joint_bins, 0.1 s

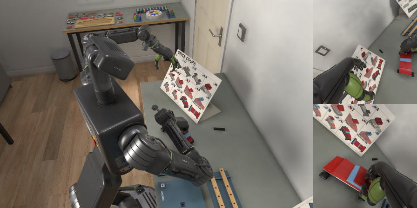R joints 42 15 -77 120 8 -105 77, 360 21 82, 0 0 -100, 100 6 0, 4, tips 17 33 106, 18 60 107, 6 44 74, -10 40 66, -21 39 59. L joints 113 73 -98 113 102 -64 1, 444 269 327, 0 0 -100, -77 64 0, 75, tips 15 -2 124, 24 -92 125, 6 -92 125, -10 -40 66, -21 -40 59. Torso joints 466. Base. Camera -133 -657 1061, 35 65 -68, 85 -52 -5

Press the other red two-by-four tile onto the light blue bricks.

127 128 128 127 127 130 128 15 128 128 128 128 128 128 128 128 128 128 128 128 128 128 128 128 128 128 128 128 128 128 200 128 128 128 128 128 128 128 128 128 128 128 128 128 128 128 128 128 128 128
